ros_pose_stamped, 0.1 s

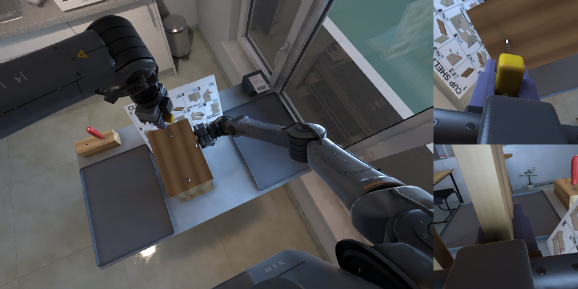R 505 11 221, 0 100 0, 100 0 0, 20. L 506 26 454, 0 0 -100, -83 55 0, 26. Base. Camera 209 -21 962, 30 -13 -94, -40 -92 0
right_pose: {position: {x: 0.5050, y: 0.0112, z: 0.2207}, orientation: {x: -0.498, y: -0.499, z: -0.500, w: 0.502}}
right_gripper: {position: 0.0203}
left_pose: {position: {x: 0.5060, y: 0.0258, z: 0.4535}, orientation: {x: -0.474, y: 0.880, z: -0.001, w: 0.001}}
left_gripper: {position: 0.0255}
base: {forward: 0.0000, left: 0.0000, turn_left: 0.000}

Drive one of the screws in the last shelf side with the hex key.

right_pose: {position: {x: 0.5046, y: 0.0115, z: 0.2206}, orientation: {x: -0.499, y: -0.501, z: -0.497, w: 0.503}}
right_gripper: {position: 0.0001}
left_pose: {position: {x: 0.5063, y: 0.0265, z: 0.4541}, orientation: {x: -0.663, y: 0.748, z: -0.001, w: 0.001}}
left_gripper: {position: 0.0000}
